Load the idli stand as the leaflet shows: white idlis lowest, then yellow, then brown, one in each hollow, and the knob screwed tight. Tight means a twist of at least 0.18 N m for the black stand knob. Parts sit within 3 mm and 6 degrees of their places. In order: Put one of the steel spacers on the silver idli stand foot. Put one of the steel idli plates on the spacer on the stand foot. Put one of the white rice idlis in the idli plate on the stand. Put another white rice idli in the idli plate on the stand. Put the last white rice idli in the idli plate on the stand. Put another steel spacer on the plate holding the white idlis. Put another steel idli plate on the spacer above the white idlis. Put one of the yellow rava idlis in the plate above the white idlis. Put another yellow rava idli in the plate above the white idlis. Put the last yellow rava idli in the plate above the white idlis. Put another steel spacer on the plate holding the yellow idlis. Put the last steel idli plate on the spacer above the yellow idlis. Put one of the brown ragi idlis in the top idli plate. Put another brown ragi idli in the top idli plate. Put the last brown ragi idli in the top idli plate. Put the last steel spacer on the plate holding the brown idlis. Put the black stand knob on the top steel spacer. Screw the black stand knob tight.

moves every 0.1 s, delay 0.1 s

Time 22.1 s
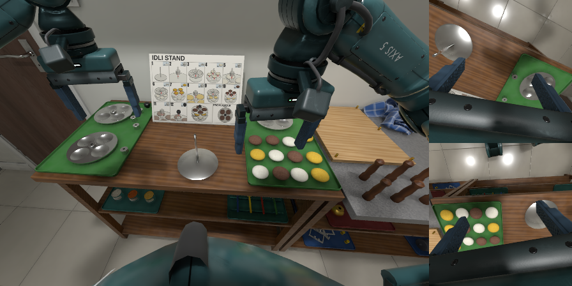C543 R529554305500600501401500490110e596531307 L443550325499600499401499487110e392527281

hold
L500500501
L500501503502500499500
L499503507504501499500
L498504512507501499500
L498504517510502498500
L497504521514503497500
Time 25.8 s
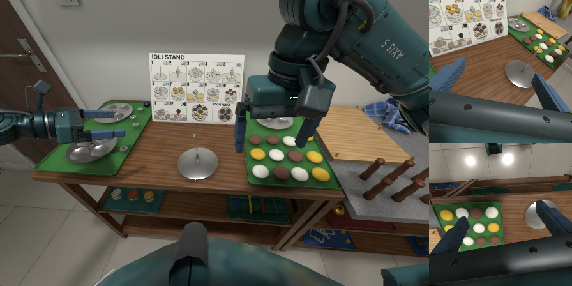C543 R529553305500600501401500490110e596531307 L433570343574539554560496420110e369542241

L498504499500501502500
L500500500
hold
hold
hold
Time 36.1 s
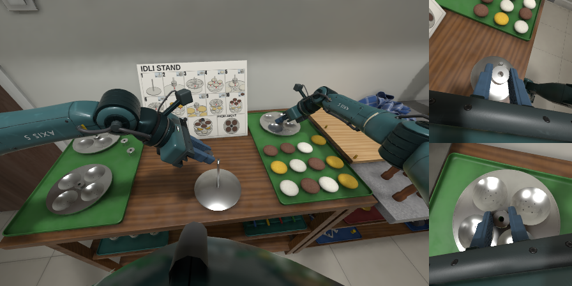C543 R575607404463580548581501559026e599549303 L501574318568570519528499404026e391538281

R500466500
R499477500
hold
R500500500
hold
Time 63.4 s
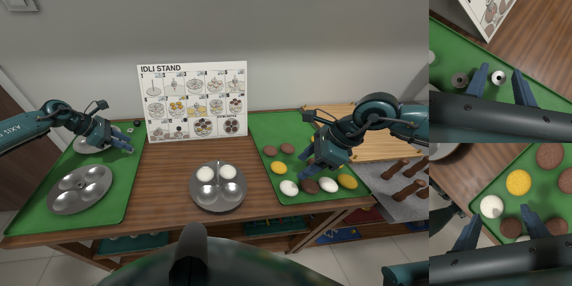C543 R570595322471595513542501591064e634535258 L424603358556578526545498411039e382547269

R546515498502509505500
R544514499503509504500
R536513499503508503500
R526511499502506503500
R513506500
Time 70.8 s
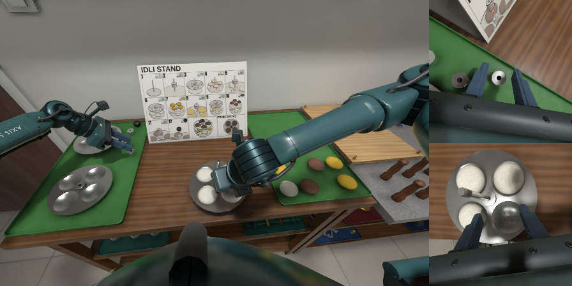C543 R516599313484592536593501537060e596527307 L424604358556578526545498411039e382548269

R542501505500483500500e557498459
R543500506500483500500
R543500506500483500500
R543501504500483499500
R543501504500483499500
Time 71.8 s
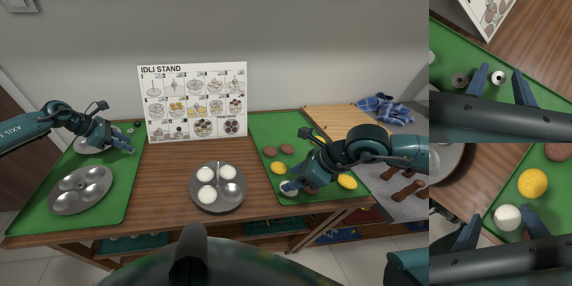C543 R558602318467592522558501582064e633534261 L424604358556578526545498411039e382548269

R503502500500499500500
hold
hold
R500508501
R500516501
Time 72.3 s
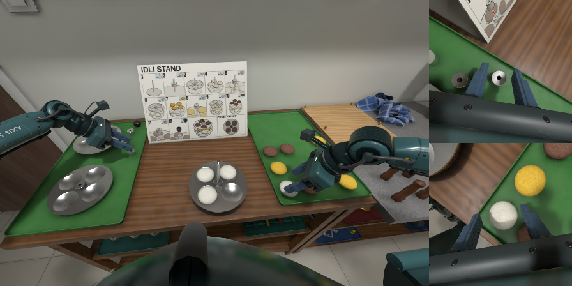C543 R559605318466592522556501583064e634534260 L424604358556578527545498411039e382548269

R500519501
R500517500
R500511500
R500505500
R500502500
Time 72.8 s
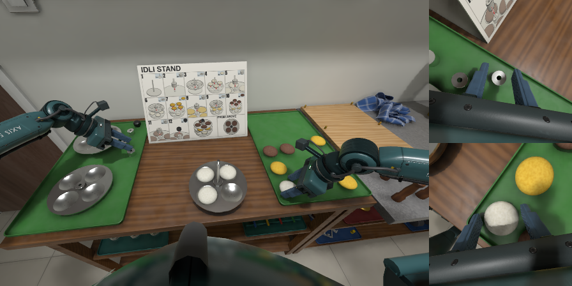C543 R559612319466592522556501583064e633535262 L424604358556578527545498411039e382548269

hold
hold
R500500500500499500489
hold
hold
hold
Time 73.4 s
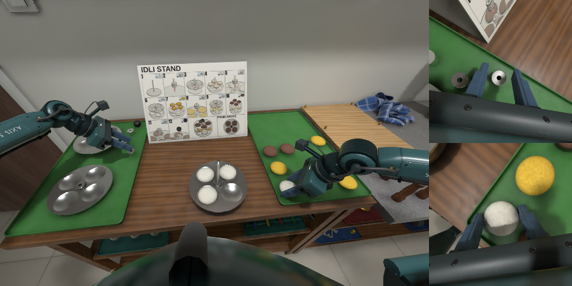C543 R559613319466592521555501583056e633535263 L424604358556578527545498411039e382548269

R500499500
R500494500
R499487500
R499478500
R500474501
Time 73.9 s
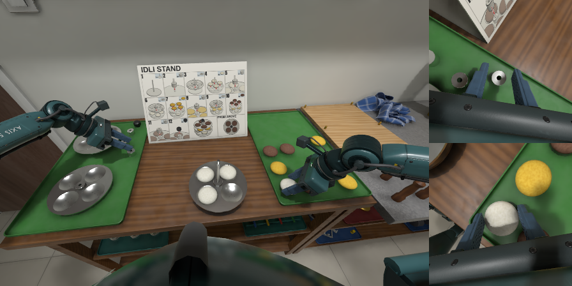C543 R559607319466592521555501583055e633535261 L424604358556578526545498411039e382548269

R500482501
R500494500
hold
hold
R489500497 L500508499
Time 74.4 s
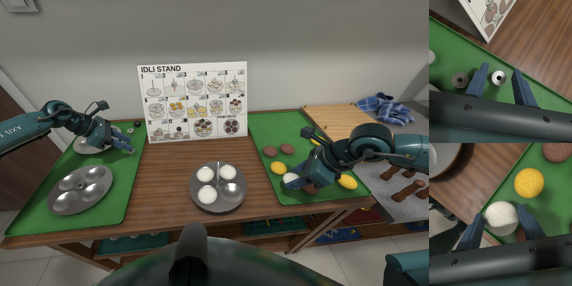C543 R559602319466592521555501583055e634534260 L424604358556578526545498411039e382548269

R477499495 L500516498
R467497495500501499500 L500519498
R460495495 L500517499
R456495494500500500500 L499512500
R455495493 L499506500500500500479
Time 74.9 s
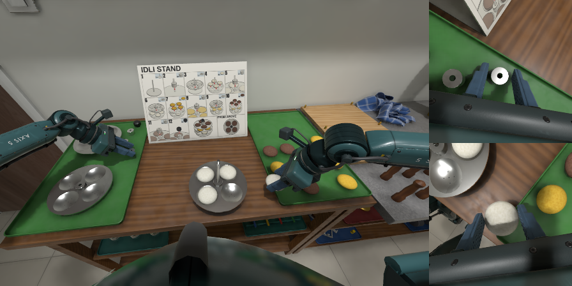C543 R540601316467592522556501583055e627531277 L424612357556578526545498411039e383551269

R454495492
R454497493e466493543
R456503494e461496541
R462509495e463501534
R475512496e476507521
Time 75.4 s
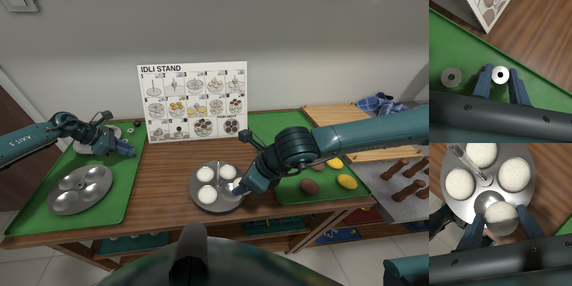C543 R516601312467592522556501583055e607529299 L424613357556578527545498411026e383551269

R488512498e488508510
R496508500
hold
hold
hold
L500493500
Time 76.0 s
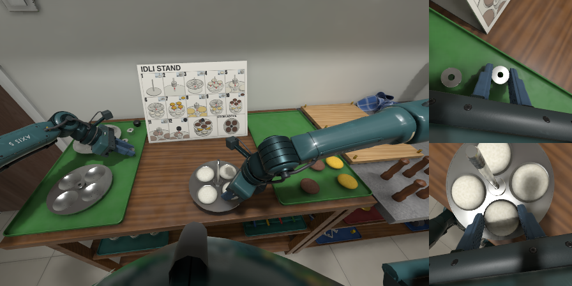C543 R513604311467592522556501583055e603531302 L424612357556578527545498411026e383551269

L500484500
L500472500
L500467500
L500477500
hold
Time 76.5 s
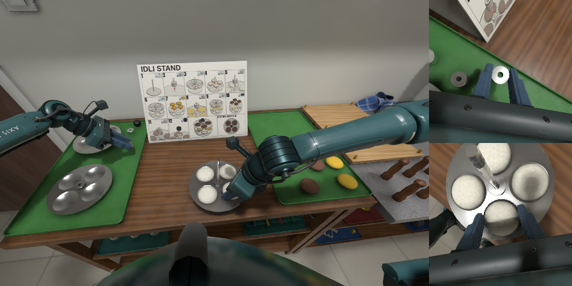C543 R513604311467592522556501583055e604531302 L424600357556578527545499411026e381546268

hold
hold
R500501501
R500503501
R499503500
R499501500500500500505
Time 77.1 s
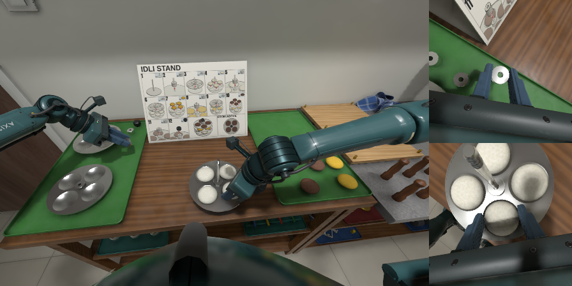C543 R513605312467592522556501583055e603531302 L424600357556578527545498411026e381546268

R500500500
hold
hold
R501499501 L502499499
R504490503 L510496494
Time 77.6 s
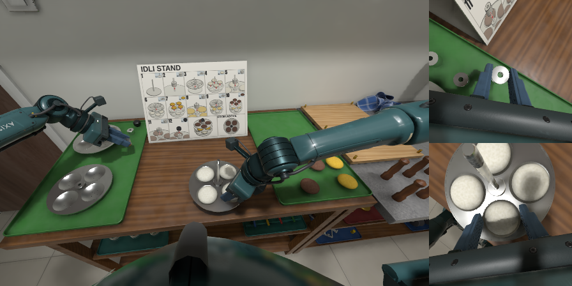C543 R513605312467592522556501583060e603531302 L425600357556578526545498410026e381546268

R510482508 L520492488
R524484515 L531488483
R537490522 L539486480
R542496525e532498468 L544486477e497490497
R543500527500500500504e527500470 L545486476e498489499
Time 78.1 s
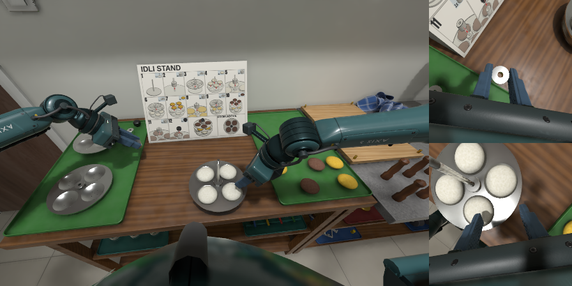C543 R528598321467592522556501583060e617528290 L443593348556579527545499411026e378542265

R544503528e523502472 L544485476
R544504528 L543486476
R543504526 L544487476
R540504523 L544487477
R531508519 L544486477
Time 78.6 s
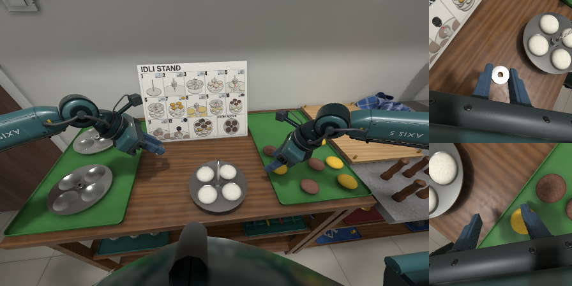C543 R551600336466592521556501583064e626531278 L467586335556578527545499411026e380539268

R521511513 L544487477
R511508506 L544487477
R504502502 L543487476e519490523
L542487478e523487524
L540488481
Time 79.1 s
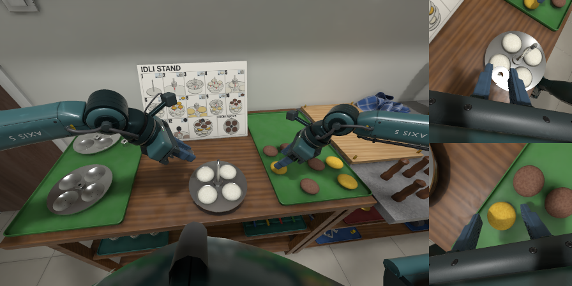C543 R557603339467592521556501583064e627532276 L491579322556578527545499411026e390533280

L532490485
L522493488
L510496494
hold
L500500500
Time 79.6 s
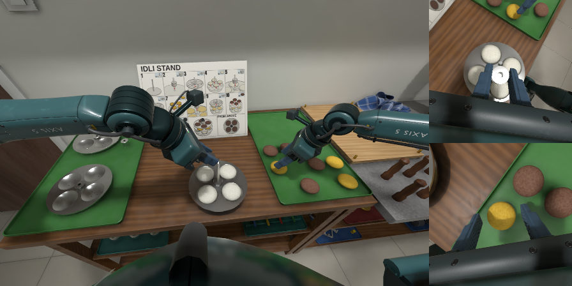C543 R557603339467592522556501583064e627532276 L502575317556578527545498411026e397531286

hold
L502500501
L509500504
L516499508
L513500507
L506501503
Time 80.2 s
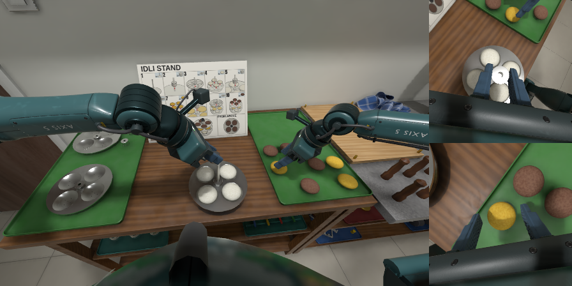C543 R557603339467592522556501583064e627532276 L506575319556578526545498410026e401531289

L502501501
L500502500
hold
hold
hold
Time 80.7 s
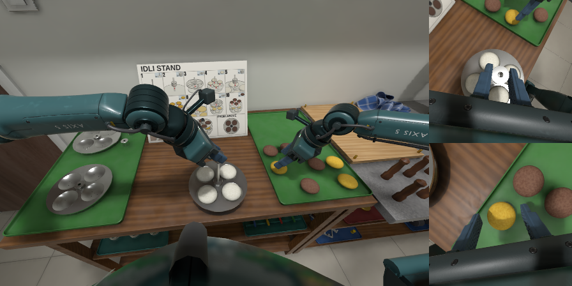C543 R557603339467592522556501583064e627532276 L507576320556578527545498411026e402531290

L501500501
hold
L501501500
L500502500
L500504500
L500505500
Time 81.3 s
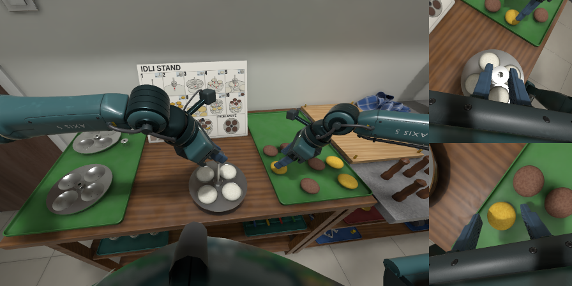C543 R557603339467592522556501583064e627532276 L507576320556578527545498410026e402532290

L500504500
hold
hold
hold
L500507500
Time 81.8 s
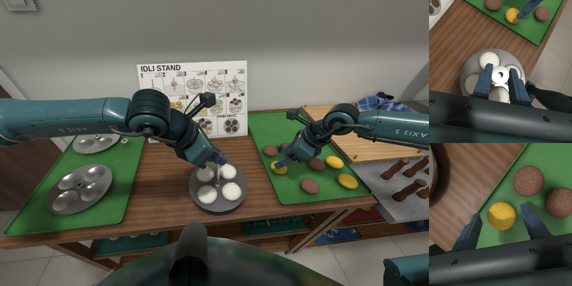C543 R557603339467592522556501583064e627532276 L507578320556578526545498410026e402533290

L500516500
L500525500
L500531499
L500532499e499516499
L499531499e501514499
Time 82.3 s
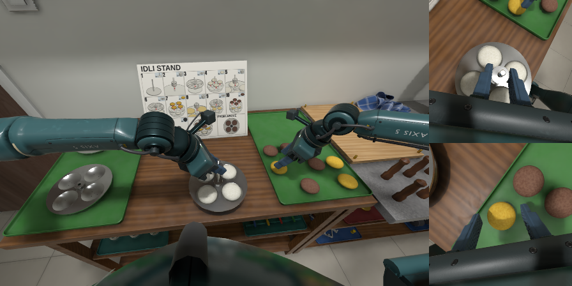C543 R557603339467592522556501583064e627532276 L507592320556578527545498411026e402541290

L500526499
L500519499
L500512499
L500506500499500500515
L500502500499500500513
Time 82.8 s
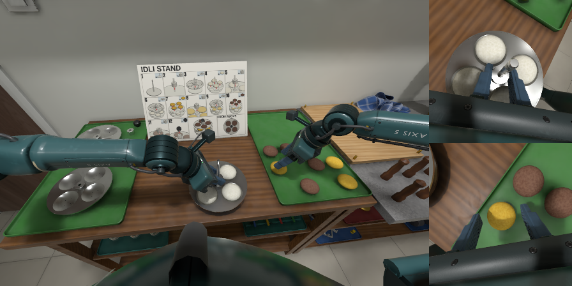C543 R557604339467592522556501583064e627532276 L507601320556578526545498411031e403546290

L500500500
hold
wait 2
L494488498
L487477496
L478469494501500500500
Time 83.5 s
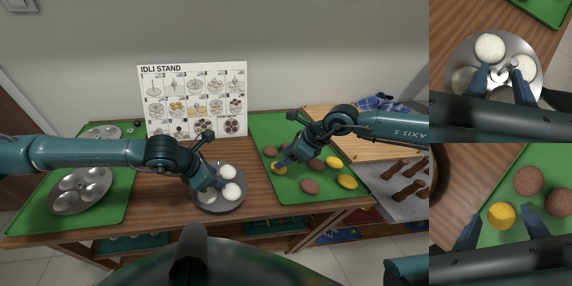C543 R557604339467592522556501583064e627532276 L505598319556578526545498411039e400543288

L469467494
L458475495e464480469
L451487496
L448498499
L446506501
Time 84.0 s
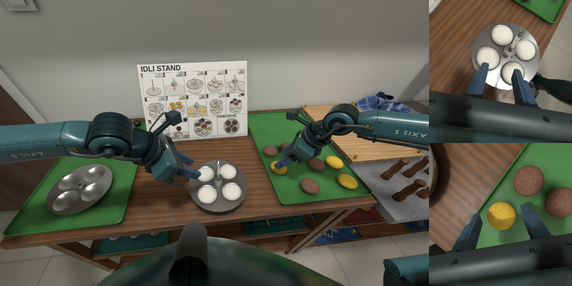C543 R557603339467592522556501583064e627532276 L484585316556578527545499411039e381536270

L446510502
L447511503
L447511503
L447510503
L448509503
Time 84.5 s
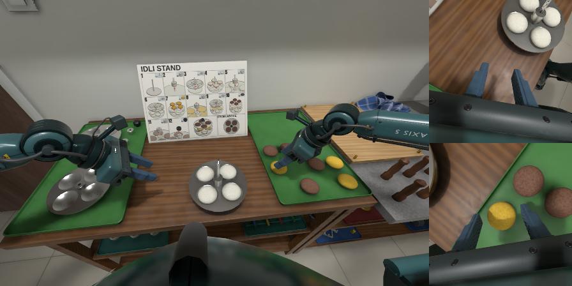C543 R557603339467592522556501583064e627532276 L454591317556578527545498411039e370538246

L449510502
L450510502
L450510502
L449511502
L449510502
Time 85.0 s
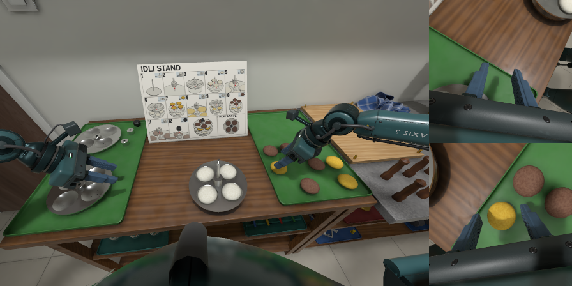C543 R557603339467592522556501583064e627532276 L426596318556578527545498411039e368538233

L449509502
L451509501
L461508501
L472506501
L485503501e499498503
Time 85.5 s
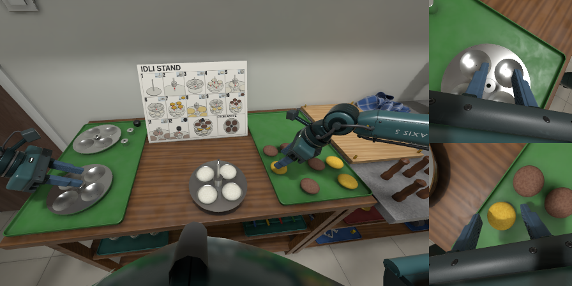C543 R557603339467592522556501583064e627532276 L401601319556578527545498411039e368538230

Le499496502
hold
hold
L500509501
L500517502
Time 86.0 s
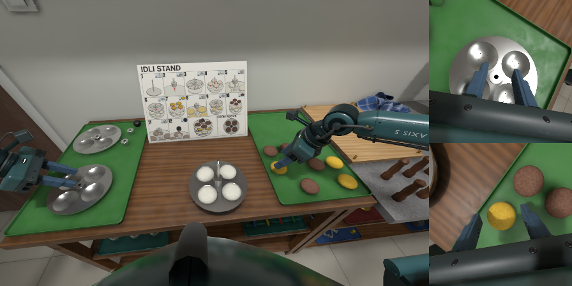C543 R557603339467592522556501583064e627532276 L399602319556578527545499411039e368538231

L500519501
L500517500
L499511500
L499506500
L500502500
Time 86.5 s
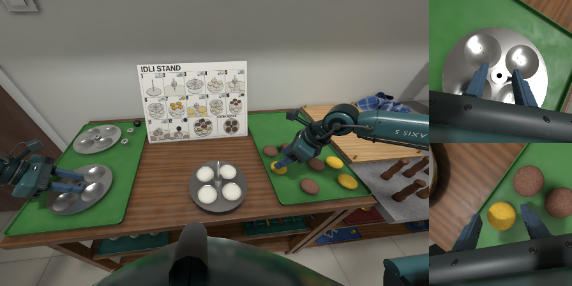C543 R557603339467592522556501583064e627532276 L398610319556578527545499411039e368539233

hold
L501499500500500500479
hold
L500500500
hold
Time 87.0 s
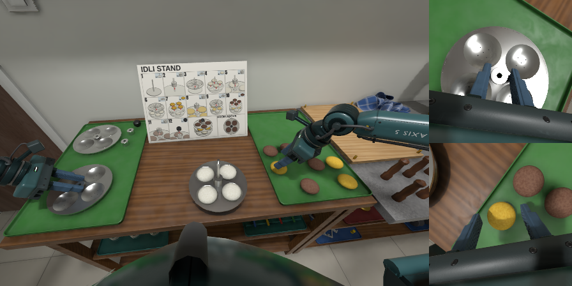C543 R557603339467592522556501583064e627532276 L399610319556578527545499411027e368539233

L499499500
L499493501
L499484501
L501473500
L501467499
